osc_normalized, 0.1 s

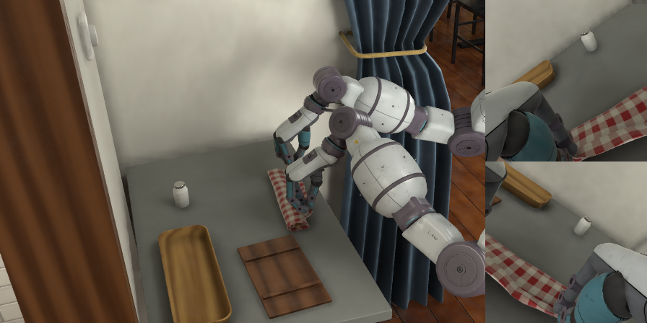R 722 -302 908, 0 0 -100, 96 27 0, 0, tips 21 54 152, 32 64 155, 6 55 152. L 689 -104 910, 0 0 -100, -96 -27 0, 0, tips 16 -50 153, 30 -61 154, 5 -64 155. Base. Camera 653 1311 1912, 11 -85 -52, -99 -8 -9

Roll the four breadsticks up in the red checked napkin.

[-0.007, -0.001, -0.013, 0.000, 0.000, 0.000, 1.00, 0.000, 0.000, 0.000, 0.000, 0.000, 0.000, 0.000, 0.000, 0.000, -0.003, -0.002, -0.011, 0.000, 0.000, 0.000, 1.00, 0.000, 0.000, 0.000, 0.000, 0.000, 0.000, 0.000, 0.000, 0.000, 0.000, 0.000, 0.000]
